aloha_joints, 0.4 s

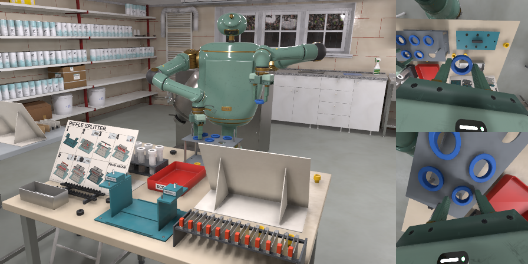R joints 76 31 -102 106 -135 89 -69, 379 -115 160, 0 0 -100, 85 53 0, 59. L joints 109 48 -102 117 133 -104 75, 388 200 373, 0 0 -100, 42 91 0, 48. Torso joints 511. Base. Camera 2051 271 663, -94 -22 -27, -23 97 1
[1.900, 0.842, -1.775, 2.045, 2.328, -1.810, 1.309, 0.43, 1.328, 0.548, -1.781, 1.856, -2.359, 1.560, -1.209, 0.54, 0.511, 0.000, 0.000, 0.000]

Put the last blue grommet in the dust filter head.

[1.900, 0.842, -1.775, 2.046, 2.328, -1.810, 1.309, 0.39, 1.447, 0.577, -1.743, 1.936, -2.279, 1.654, -1.238, 0.54, 0.511, 0.000, 0.000, 0.000]
